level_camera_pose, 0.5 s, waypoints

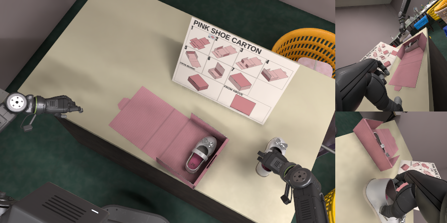R 358 1151 248, 22 94 27, -79 1 62, 45, tips 13 12 105, 20 69 105, 5 70 105, -8 35 47, -18 35 43. L -340 1130 421, 37 93 6, -92 37 -13, 36, tips 13 -6 94, 13 -72 95, 5 -37 62, -8 -34 56, -18 -33 50. Base. Camera 1281, 0 93 36, 100 0 0
R589788312522594527421501562045t500500500i500500500m500500500r500500500l500500500 L415782355537593506408537487036t500500500i500500500m500500500r500500500l500500500 B500500500

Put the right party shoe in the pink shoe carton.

R578785312522594527421500562030t501529492i499485498m500487497r499501500 Lm500500501l500500501
